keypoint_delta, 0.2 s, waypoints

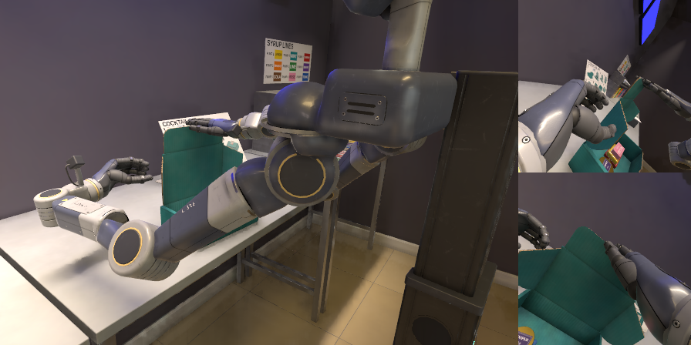R -144 243 950, -47 83 31, -70 -56 45, 30, tips 56 104 74, 27 144 97, 4 153 102, -18 145 97, -40 123 85. L -297 285 841, 87 12 49, 43 32 -84, 39, tips 15 -20 124, 21 -74 125, 4 -74 125, -12 -74 122, -27 -76 109. Base. Camera 1368, 1 31 95, 100 -4 0

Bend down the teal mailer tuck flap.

R507506496502502496495496499t500500500i500500500m500500500r499501500l500500500 L500500500502502497498499504t500500500i500500500m500500500r500499500l500499500 B499499500
